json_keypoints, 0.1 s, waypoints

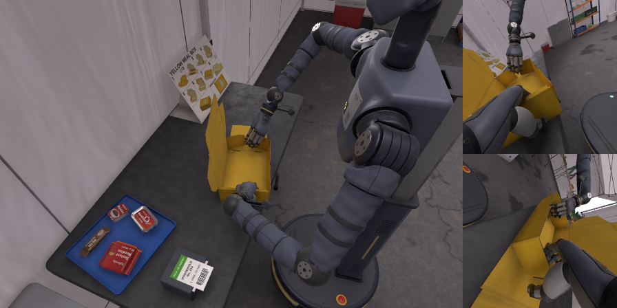R 437 -214 811, 46 3 -89, -8 100 -1, 56, tips 15 11 124, 21 82 125, 4 83 125, -12 83 122, -27 85 109. L 369 86 787, -21 -22 -95, -8 97 -21, 4, tips 15 -39 123, 20 -58 124, 4 -57 124, -12 -59 120, -28 -60 109. Base. Camera 272 733 1759, 19 -65 -73, -97 -25 -3
{"right": {"points": [381.7, -218.2, 917.2, 439.9, -252.2, 810.9, 433.6, -176.4, 810.4], "thumb": [15.0, 11.3, 124.3], "index": [20.7, 82.0, 125.3], "middle": [3.6, 82.6, 125.0], "ring": [-12.2, 82.6, 121.6], "little": [-27.2, 84.9, 109.1]}, "left": {"points": [393.8, 112.8, 901.3, 368.0, 97.9, 784.4, 369.8, 74.3, 789.5], "thumb": [15.2, -38.6, 122.9], "index": [20.4, -58.5, 124.4], "middle": [4.5, -57.0, 124.2], "ring": [-12.1, -59.2, 120.5], "little": [-27.8, -59.8, 108.8]}, "base": [0.0, 0.0, 0.000]}

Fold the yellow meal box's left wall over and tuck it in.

{"right": {"points": [381.9, -218.1, 916.6, 440.4, -251.8, 810.4, 434.0, -176.4, 809.9], "thumb": [15.1, 11.4, 124.3], "index": [20.8, 82.1, 125.3], "middle": [3.5, 82.6, 124.9], "ring": [-12.1, 82.7, 121.6], "little": [-26.9, 84.6, 109.2]}, "left": {"points": [393.5, 112.2, 887.7, 367.2, 95.7, 771.4, 368.6, 76.2, 775.5], "thumb": [15.3, -49.8, 118.9], "index": [19.9, -49.4, 121.2], "middle": [4.7, -52.5, 122.3], "ring": [-12.1, -59.0, 120.4], "little": [-27.7, -59.7, 108.8]}}
